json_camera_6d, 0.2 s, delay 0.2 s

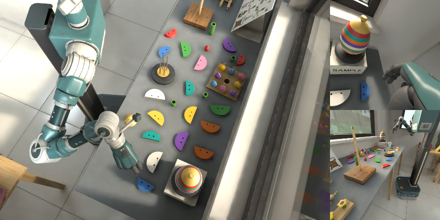R -125 194 992, 1 35 94, 51 80 -31, 67, tips 15 6 124, 24 88 125, 6 88 125, -10 40 66, -22 39 60. Base. Camera 2061, 4 -38 -93
{"arm": {"position": [-0.125, 0.194, 0.992], "rotation": [0.861, -0.480, 0.170, 0.509, 0.804, -0.308], "gripper": 0.067, "thumb": [0.015, 0.006, 0.124], "index": [0.024, 0.088, 0.125], "middle": [0.006, 0.088, 0.125], "ring": [-0.010, 0.040, 0.066], "little": [-0.022, 0.039, 0.060]}, "base": [0.000, 0.000, 0.000]}

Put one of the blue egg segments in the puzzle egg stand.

{"arm": {"position": [-0.134, 0.217, 1.009], "rotation": [0.970, -0.237, 0.058, 0.242, 0.902, -0.357], "gripper": 0.068, "thumb": [0.015, 0.006, 0.124], "index": [0.024, 0.089, 0.125], "middle": [0.006, 0.088, 0.125], "ring": [-0.010, 0.040, 0.066], "little": [-0.021, 0.039, 0.059]}, "base": [0.000, 0.000, 0.000]}
